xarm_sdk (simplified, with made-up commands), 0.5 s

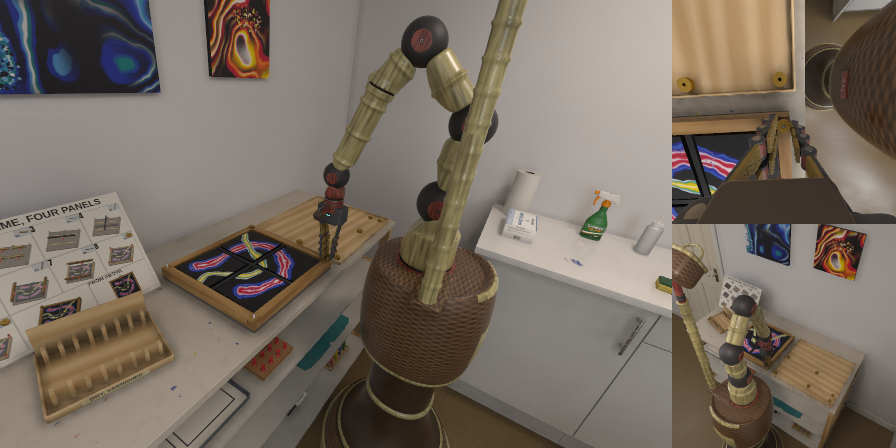R 345 54 934, 0 0 -100, -100 2 0, 19. Base. Camera -106 883 1515, 41 -79 -45, -86 -51 10
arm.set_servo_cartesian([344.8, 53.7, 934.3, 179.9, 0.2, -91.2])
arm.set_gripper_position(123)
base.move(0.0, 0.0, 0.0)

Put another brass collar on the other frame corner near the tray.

arm.set_servo_cartesian([344.1, 54.0, 931.3, 179.9, 0.0, -91.1])
arm.set_gripper_position(65)
base.move(0.0, -0.1, 0.0)
